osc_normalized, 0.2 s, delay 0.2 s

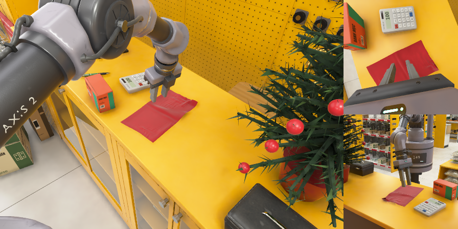R 676 -186 1055, 27 14 -95, 63 -78 6, 35. Camera 8 -246 1580, 74 1 -68, 5 -100 4

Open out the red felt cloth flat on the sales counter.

[-0.150, 0.207, -0.059, -0.120, 0.167, 0.154, 0.49]
